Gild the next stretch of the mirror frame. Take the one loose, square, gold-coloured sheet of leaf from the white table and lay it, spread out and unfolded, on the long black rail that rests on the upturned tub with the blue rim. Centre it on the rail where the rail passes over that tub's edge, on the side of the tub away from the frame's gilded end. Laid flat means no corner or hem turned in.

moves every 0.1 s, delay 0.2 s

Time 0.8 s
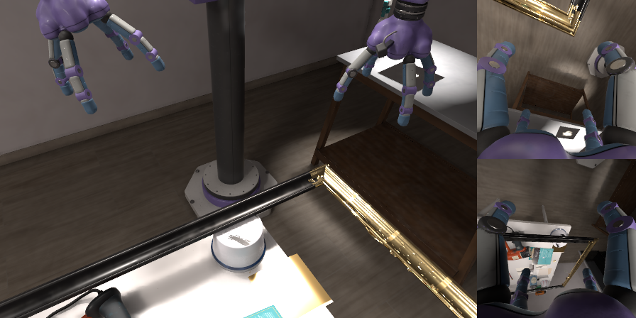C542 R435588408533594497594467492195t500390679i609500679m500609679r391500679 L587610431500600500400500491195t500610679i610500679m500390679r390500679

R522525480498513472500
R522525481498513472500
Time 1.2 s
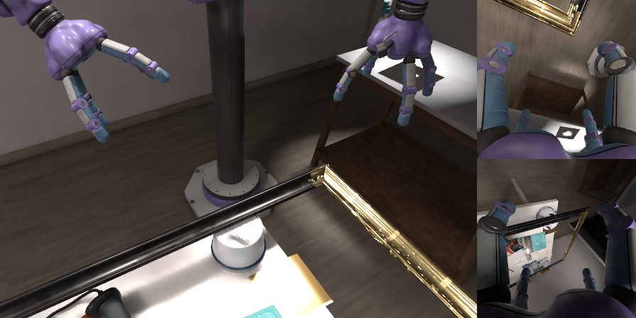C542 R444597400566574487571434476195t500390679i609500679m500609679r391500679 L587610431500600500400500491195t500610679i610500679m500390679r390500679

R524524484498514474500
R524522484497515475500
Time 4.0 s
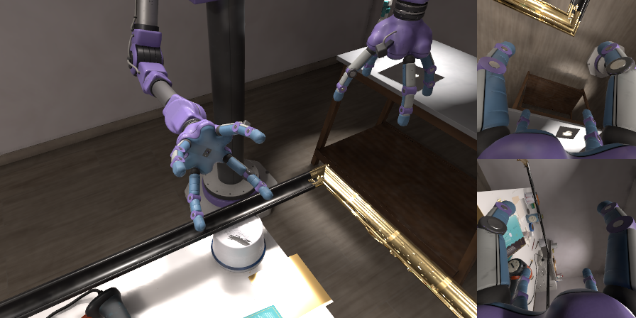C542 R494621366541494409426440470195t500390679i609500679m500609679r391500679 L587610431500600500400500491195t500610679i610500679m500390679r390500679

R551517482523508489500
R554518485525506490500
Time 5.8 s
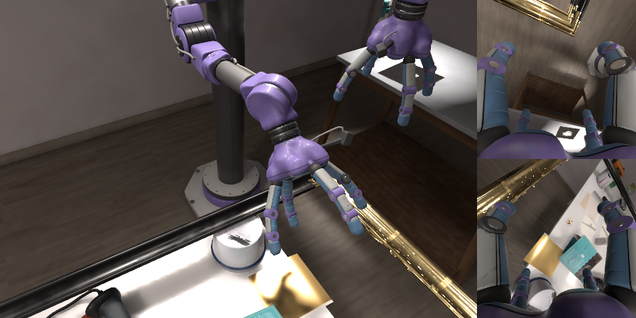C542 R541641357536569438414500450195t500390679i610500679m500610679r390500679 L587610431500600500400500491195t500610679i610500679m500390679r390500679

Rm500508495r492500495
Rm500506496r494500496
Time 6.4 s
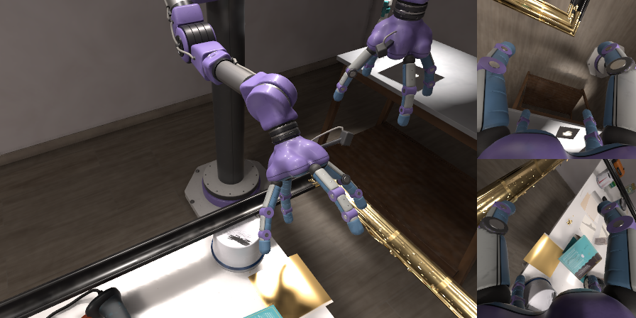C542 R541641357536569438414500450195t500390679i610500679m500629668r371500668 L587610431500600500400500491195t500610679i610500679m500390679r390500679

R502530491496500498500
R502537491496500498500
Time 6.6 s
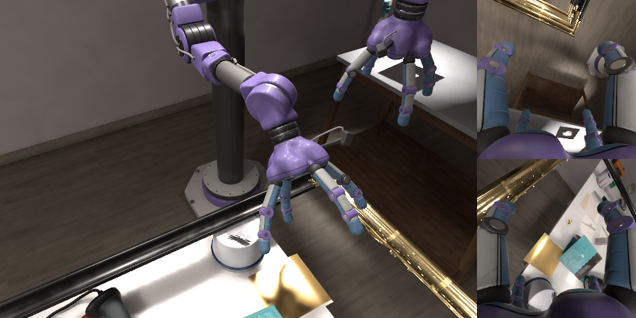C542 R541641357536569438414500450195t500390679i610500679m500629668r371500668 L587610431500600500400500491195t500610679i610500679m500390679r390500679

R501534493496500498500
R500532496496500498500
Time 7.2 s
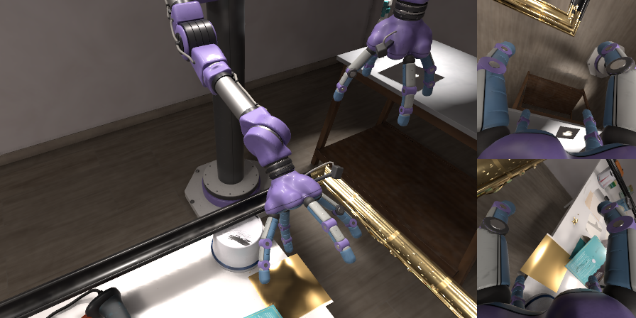C542 R541661353539563433414500450195t500390679i610500679m500630668r370500668 L587610431500600500400500491195t500610679i610500679m500390679r390500679

R500510497494500496500
R500504499495500498500
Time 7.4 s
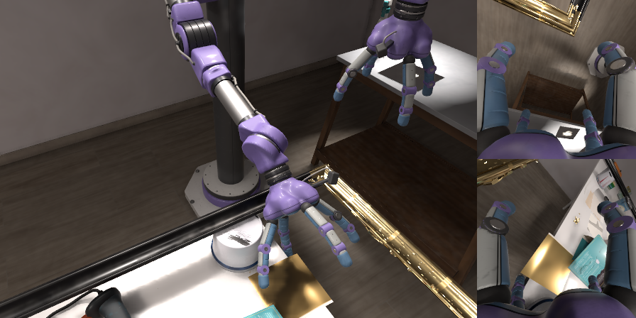C542 R541666353541559430414500450195t500390679i610500679m500630668r370500668 L587610431500600500400500491195t500610679i610500679m500390679r390500679

R500501500
hold
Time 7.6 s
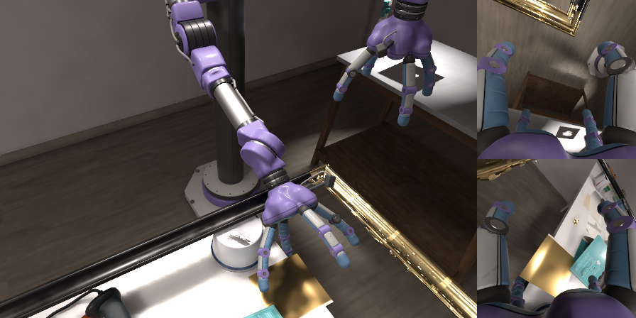C542 R541668352542555428414500450195t500390679i610500679m500630668r370500668 L587610431500600500400500491195t500610679i610500679m500390679r390500679

hold
Rt500495497m500493504r507500504
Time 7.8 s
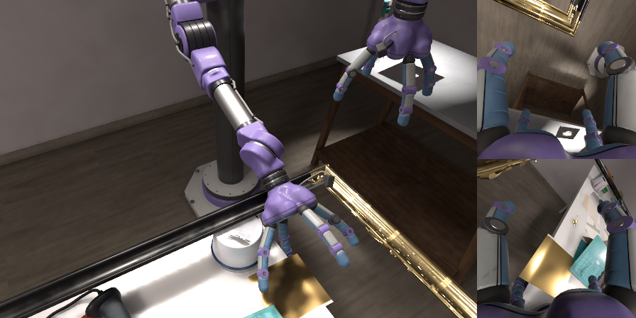C542 R541668352542554427414500450195t500390679i610500679m500630668r370500668 L587610431500600500400500491195t500610679i610500679m500390679r390500679

Rt500510504m500484508r516500508
Rt500527509m500484508r516500508
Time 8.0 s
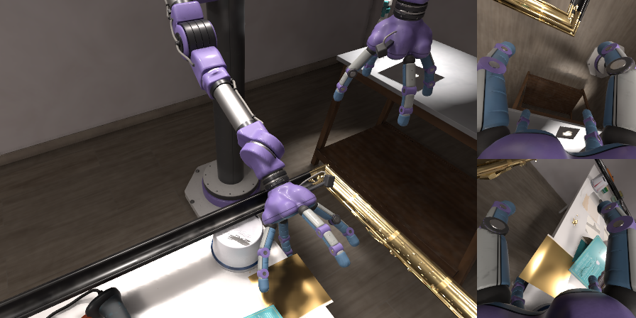C542 R541668352542554427414500450195t500390679i610500679m500629668r371500668 L587610431500600500400500491195t500610679i610500679m500390679r390500679

Rm500483507r517500507
Rt500528506m500483506r517500506
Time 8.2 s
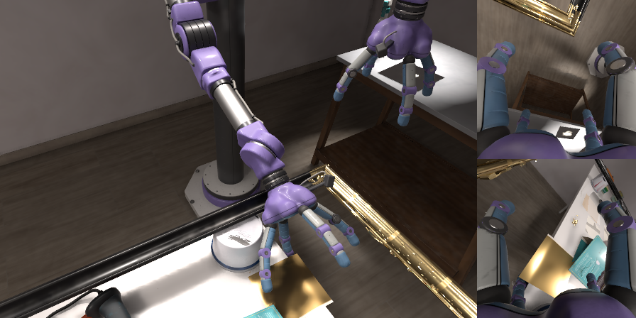C542 R541668352542554427414500450195t500394680i610500679m500620673r380500673 L587610431500600500400500491195t500610679i610500679m500390679r390500679

Rt500527503m500483505r516500505
Rt500523502m500484505r514500505
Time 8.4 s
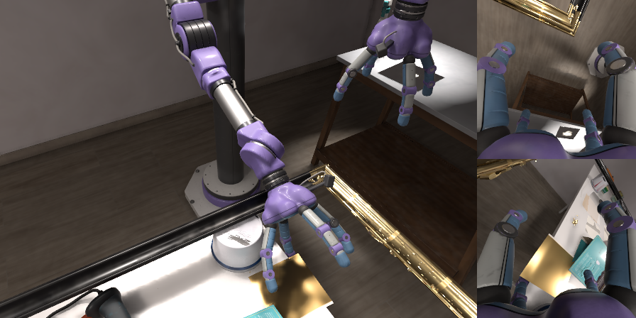C542 R541668352542554427414500450177t500414687i610500679m500610677r390500677 L587610431500600500400500491195t500610679i610500679m500390679r390500679

Rt500517500m500486504r512500504
Rt500511499m500487504r512500504
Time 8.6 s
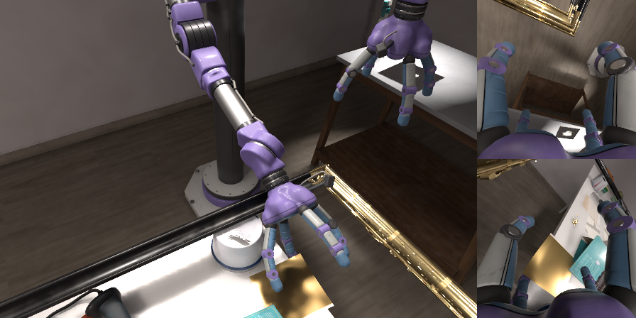C542 R541668352542554427414500450148t500432689i610500679m500600681r400500681 L587610431500600500400500491195t500610679i610500679m500390679r390500679

Rt500508498m500487503r513500503
Rt500507498m500487503r513500503
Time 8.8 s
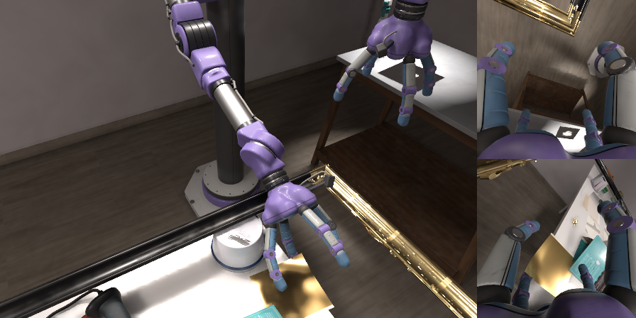C542 R541668352542554427414500450130t500442689i610500679m500591683r407500683 L587610431500600500400500491195t500610679i610500679m500390679r390500679

Rt500506497m500486502r513500502
Rt500508497m500487502r513500502
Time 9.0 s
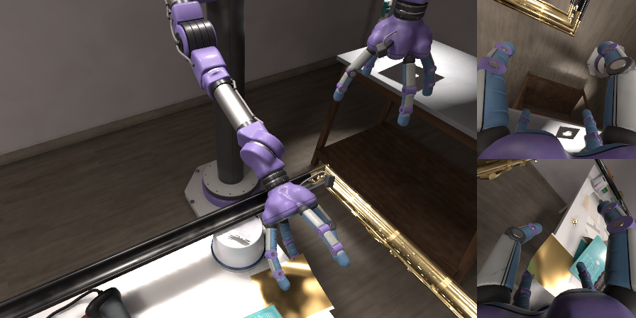C542 R541668352542554427414500450117t500447688i610500679m500584685r414500685 L587610431500600500400500491195t500610679i610500679m500390679r390500679

R500501501502500501500t500509496m500486501r513500502
R499501501504500502500t500510495m500487501r512500501
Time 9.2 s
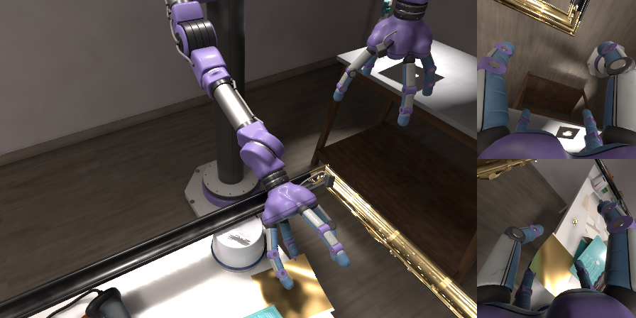C542 R541668352542554427414500450105t500451686i610500679m500576687r422500687 L587610431500600500400500491195t500610679i610500679m500390679r390500679

R499501501505500503500t500509495m500487501r513500501
R498501501505500503500t500506496m500487500r513500500
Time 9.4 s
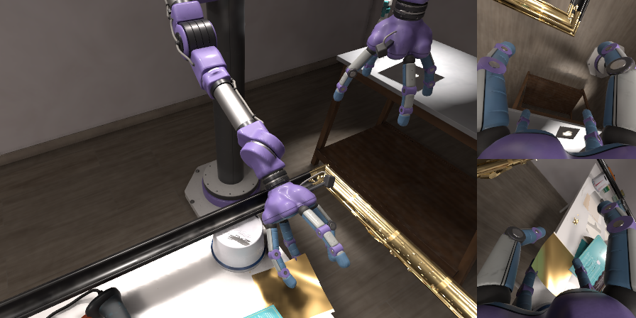C542 R541668352542556428414500450091t500457683i610500679m500568687r430500688 L587610431500600500400500491195t500610679i610500679m500390679r390500679

R497502501505500503500m500487500r512500500
R496502501505500503500m500486499r512500500
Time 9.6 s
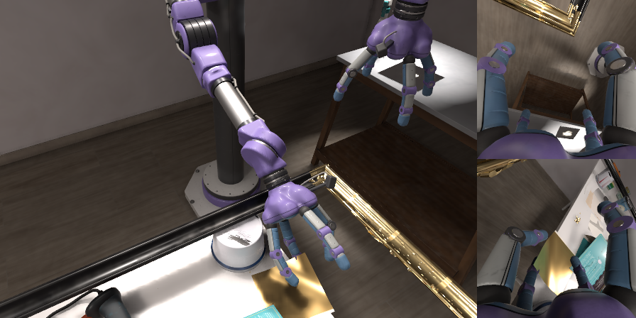C542 R541669352541559430414500450080t500462681i610500679m500562688r435500688 L587610431500600500400500491195t500610679i610500679m500390679r390500679

R496501501505500503500m500487499r512500500
R496501501505500503500m500487498r512500499
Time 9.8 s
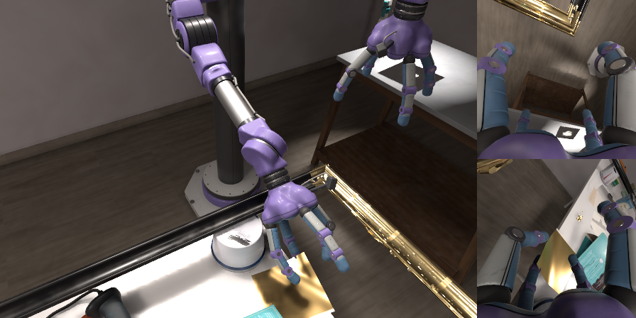C542 R540669353539563433414500450067t500465679i610500679m500552688r444500688 L587610431500600500400500491195t500610679i610500679m500390679r390500679

R496501500505500502500m500487498r513500498
R496501500505500502500m500487498r513500498
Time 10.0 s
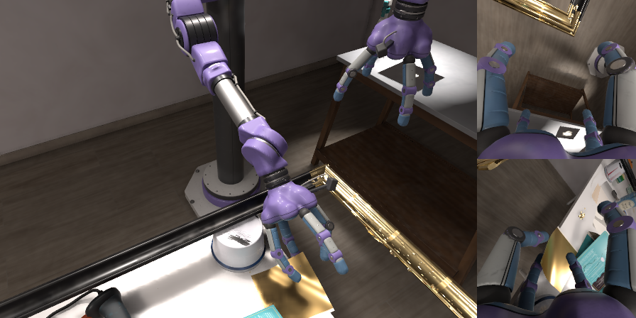C542 R539670353538565434414500450061t500465679i610500679m500546687r450500688 L587610431500600500400500491195t500610679i610500679m500390679r390500679

R496502501505500503500m500488498r512500498
R496501501505500503500m500488497r512500498
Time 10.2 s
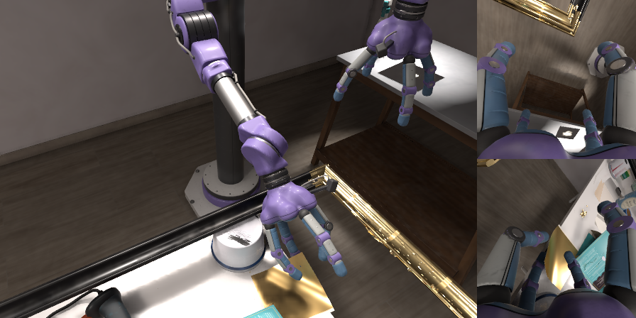C542 R538670353537569437414500450052t500465679i610500679m500537686r459500687 L587610431500600500400500491195t500610679i610500679m500390679r390500679

R496501502504500502500m500487496r512500497
R495501502503500502500m500487496r512500497
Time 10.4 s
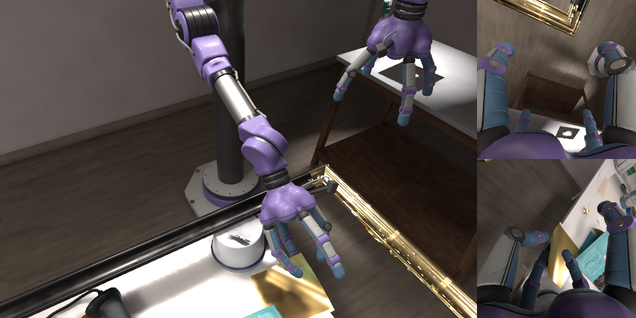C542 R538671353535571440414500450044t500465679i610500679m500529685r466500686 L587610431500600500400500491195t500610679i610500679m500390679r390500679

R495502503503500502500m500488496r512500496
R495500501503500501500m500488496r512500496
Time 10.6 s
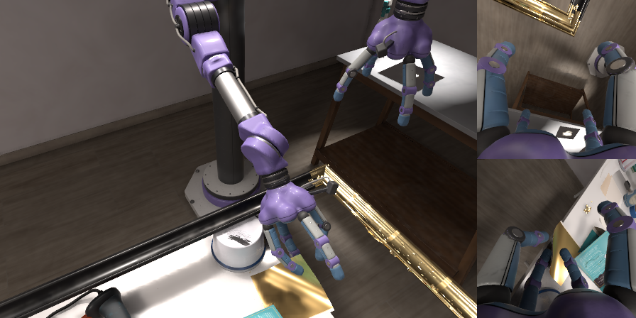C542 R537671354534573441414500450037t500465679i610500679m500522682r474500684 L587610431500600500400500491195t500610679i610500679m500390679r390500679

R495502502503500501500r511500496
R495502501502500501500m500495498
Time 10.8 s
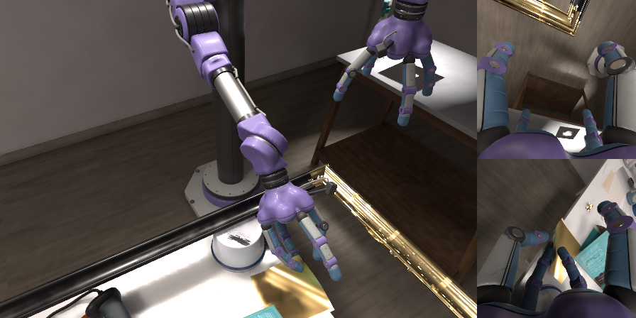C542 R536671354533575443414500450029t500465679i610500679m500514680r481500682 L587610431500600500400500491195t500610679i610500679m500390679r390500679

R497502502
R498501501501500501500
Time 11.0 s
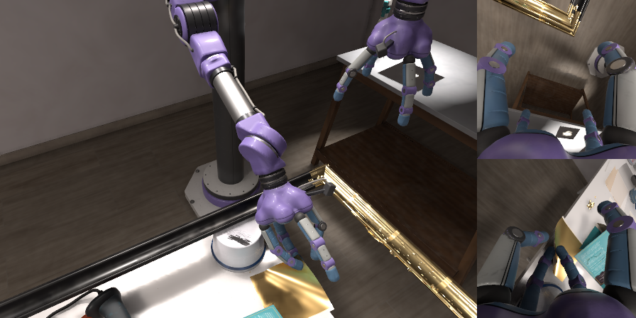C542 R535671355533576444414500450025t500465679i610500679m500510679r485500681 L587610431500600500400500491195t500610679i610500679m500390679r390500679

R499501501
hold
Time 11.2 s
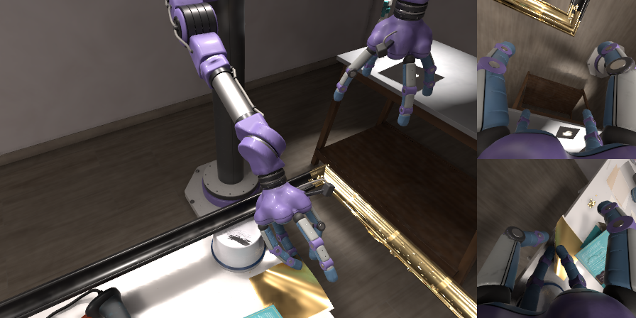C542 R534672355532577445414500450024t500465679i610500679m502509678r486499680 L587610431500600500400500491195t500610679i610500679m500390679r390500679

hold
hold
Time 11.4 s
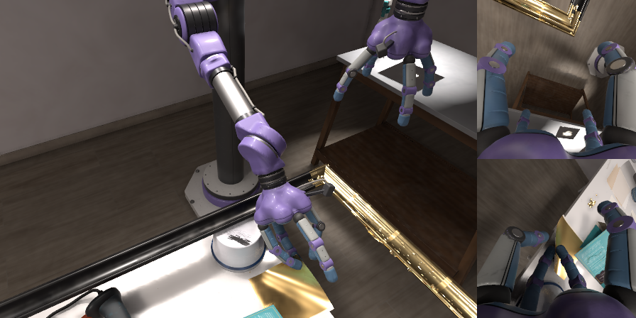C542 R534672355532577445414500450024t500465679i610500679m502509678r487499680 L587610431500600500400500491195t500610679i610500679m500390679r390500679

R502494501
R504487503
